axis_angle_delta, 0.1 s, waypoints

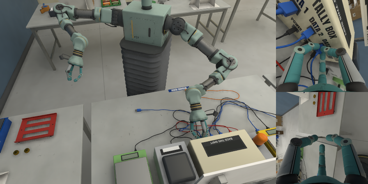R 502 -334 224, 74 0 -67, -67 0 -74, 27, tips 0 -21 146, 19 11 147, -18 11 147. L 542 516 112, 71 46 -53, 45 29 84, 9, tips 0 4 143, 15 -7 145, -16 -6 146. Base. Camera 1026 374 934, -60 -28 -75, -38 92 -4

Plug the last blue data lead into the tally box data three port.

right position: 0.1 0.0 -0.1
left position: 0.1 0.1 0.0; rotation: -0.27 0.94 0.21 0.5; gripper: 1.1; thumb: 0.0 0.3 0.0; index: 0.2 -0.1 -0.1; middle: -0.1 0.0 -0.1
base: 0.0 0.0 0.0
